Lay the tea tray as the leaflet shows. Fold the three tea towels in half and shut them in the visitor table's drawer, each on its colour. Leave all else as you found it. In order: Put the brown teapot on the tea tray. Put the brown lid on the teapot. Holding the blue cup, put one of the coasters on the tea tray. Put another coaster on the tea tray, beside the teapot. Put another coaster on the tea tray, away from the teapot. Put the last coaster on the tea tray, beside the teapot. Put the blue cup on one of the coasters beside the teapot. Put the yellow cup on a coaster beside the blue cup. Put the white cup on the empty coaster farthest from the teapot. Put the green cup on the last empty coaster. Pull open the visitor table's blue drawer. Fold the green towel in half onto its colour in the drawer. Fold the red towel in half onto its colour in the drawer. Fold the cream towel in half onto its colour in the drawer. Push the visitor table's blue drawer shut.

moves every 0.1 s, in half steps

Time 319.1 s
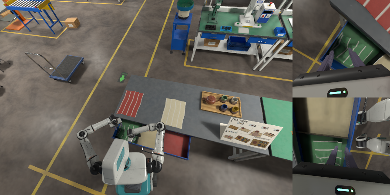C558 R432872339494600502469500405030e509785343 L389869373500600498588501548061e333782328

hold
hold
hold
L500500500500500500495
hold
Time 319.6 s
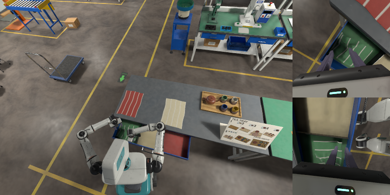C558 R432872339494600502469500405030e509785343 L389869373500600498588501547064e333782328

hold
L500504500500496500500
L500508500500490500504
L499512502500484500500
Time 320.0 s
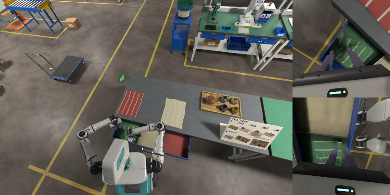C558 R432872339494600502469500405030e509785343 L389870373500600498586500552059e333782328

L499514504500478500503
L499518504500472500500
L499520504500470500500
L496522505500470500500
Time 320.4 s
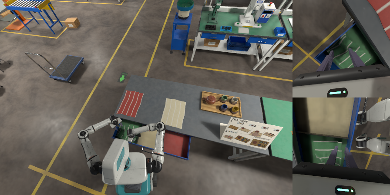C558 R432872339494600502469500405030e509785343 L388874374501600498573501569062e334784328

L495522507500470500500
L498520506500470500500e507504505
L498520506500470500497e507504505
L498520506502470501507e505508504
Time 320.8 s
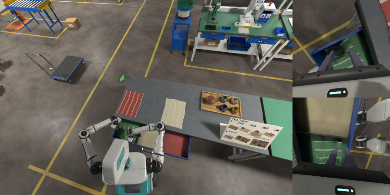C558 R432872339494600502469500405030e509785343 L388879375501600498554501584059e335786329

L499520504502470501500e505510504
L498520506501470498500e502504501
L498520506501472498500e505510504
L496520505500478500500e505510504
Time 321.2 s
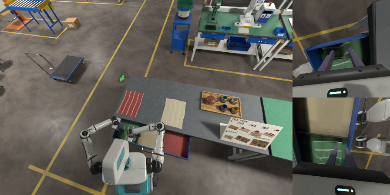C558 R432872339494600502469501405030e509785343 L387884377501600499535500594059e336788330

L497522503500484500503e505512504
L497528501500490500500
L497528501500496500496
L497528501
